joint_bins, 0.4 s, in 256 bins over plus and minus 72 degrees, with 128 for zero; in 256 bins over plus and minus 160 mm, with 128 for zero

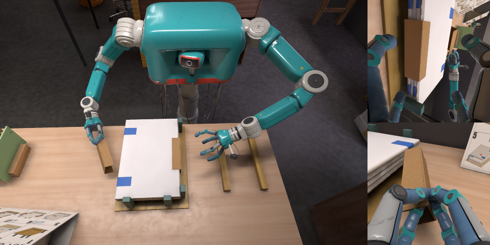R joints -31 36 10 104 -46 26 -149, 354 -461 93, 95 28 -15, 12 -75 -65, 0, tips 0 -7 120, 3 0 122, 0 6 122, -9 0 123. L joints 64 50 -85 103 -53 14 -13, 441 27 164, 14 -88 -46, 76 -21 62, 106, tips 0 60 123, 59 0 123, 0 -60 123, -60 0 123. Torso joints 572. Base. Camera 854 -97 955, -57 5 -82, 6 100 2

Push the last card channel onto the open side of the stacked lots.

125 142 117 137 130 107 150 0 128 127 129 128 128 128 128 128 128 128 128 127 128 128 128 128 128 128 128 215 128 128 128 128 128 128 128 128 128 128 128 128 128 128 128 128
